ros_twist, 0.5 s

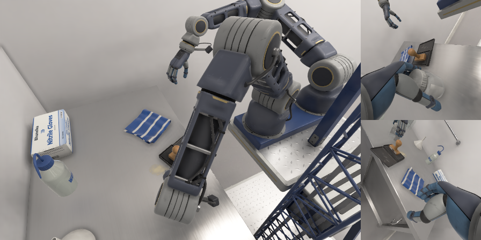R 511 349 152, 0 0 -100, -31 95 0, 44, tips 12 11 104, 18 67 106, 3 68 105, -11 68 102. L 91 549 68, 0 0 -100, -96 26 0, 81, tips 13 10 104, 18 -88 104, 3 -88 106, -11 -88 102. Camera -163 643 646, 64 -28 -71, -42 -91 -2

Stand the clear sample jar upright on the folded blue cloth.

right_twist: {linear: {x: 0.000, y: 0.000, z: 0.000}, angular: {x: 0.00, y: 0.00, z: 0.00}}
right_gripper: {position: 0.044}
right_thumb: {thumb_x: 0.000, thumb_y: 0.000, thumb_z: 0.000}
right_index: {index_x: 0.000, index_y: 0.000, index_z: 0.000}
right_middle: {middle_x: 0.000, middle_y: 0.000, middle_z: 0.000}
right_ring: {ring_x: 0.000, ring_y: 0.000, ring_z: 0.000}
left_twist: {linear: {x: 0.000, y: 0.000, z: 0.000}, angular: {x: 0.00, y: 0.00, z: 0.00}}
left_gripper: {position: 0.069}
left_thumb: {thumb_x: 0.000, thumb_y: -0.020, thumb_z: 0.001}
left_index: {index_x: 0.000, index_y: 0.018, index_z: 0.002}
left_middle: {middle_x: 0.000, middle_y: 0.011, middle_z: 0.000}
left_ring: {ring_x: 0.000, ring_y: 0.015, ring_z: 0.000}
